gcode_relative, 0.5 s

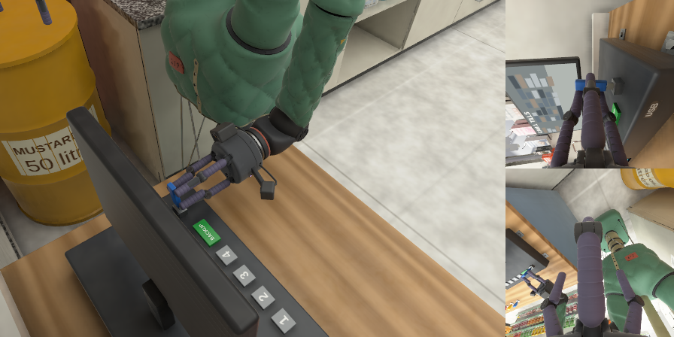R 492 48 280, 0 0 -100, 0 -100 0, 102. L 453 422 107, 99 0 -10, -9 -44 -89, 27. Camera 641 798 633, -45 -49 -75, -77 64 4

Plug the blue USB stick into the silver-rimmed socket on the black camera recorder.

T1 G91 G1 X0.8 Y-0.4 Z0.2
T2 G91 G1 X-4.4 Y3.1 Z-3.3 A-2.5 B-3.7 C0.2 S0.0
